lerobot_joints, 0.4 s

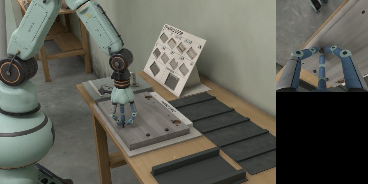R joints 34 20 121 8 34 -56, 309 -230 49, -4 1 -100, 97 26 -4, 22, tips 0 -19 147, 16 9 146, -17 10 146. Torso joints 255. Base. Camera -71 -1340 699, 34 84 -41, 92 -40 -5
{"j1.pos": 34.4, "j2.pos": 20.5, "j3.pos": 121.0, "j4.pos": 7.7, "j5.pos": 33.7, "j6.pos": -55.6, "grip.pos": 16, "thumb_x.pos": 0.0, "thumb_y.pos": -18.8, "thumb_z.pos": 146.7, "index_x.pos": 16.4, "index_y.pos": 9.5, "index_z.pos": 146.4, "middle_x.pos": -16.6, "middle_y.pos": 10.0, "middle_z.pos": 146.4, "t1.pos": 255.0, "forward.pos": 0.0, "left.pos": 0.0, "turn_left.pos": 0.0}

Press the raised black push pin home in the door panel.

{"j1.pos": 35.0, "j2.pos": 18.5, "j3.pos": 122.6, "j4.pos": 8.6, "j5.pos": 32.3, "j6.pos": -56.9, "grip.pos": 16, "thumb_x.pos": 0.0, "thumb_y.pos": -19.2, "thumb_z.pos": 146.8, "index_x.pos": 17.0, "index_y.pos": 9.3, "index_z.pos": 145.9, "middle_x.pos": -17.1, "middle_y.pos": 9.7, "middle_z.pos": 145.9, "t1.pos": 255.0, "forward.pos": 0.0, "left.pos": 0.0, "turn_left.pos": 0.0}
